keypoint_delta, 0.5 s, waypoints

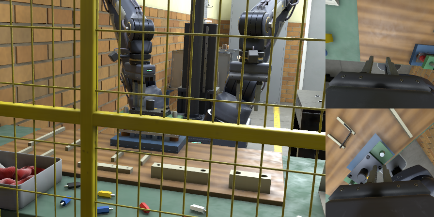R -66 238 1260, 0 100 0, -57 0 82, 15. L 246 211 1126, 0 100 0, -97 0 26, 37. Base. Camera 376, 1 20 98, 100 -4 0

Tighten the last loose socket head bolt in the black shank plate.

R500500499515500537486500467 L500500500 B500500500
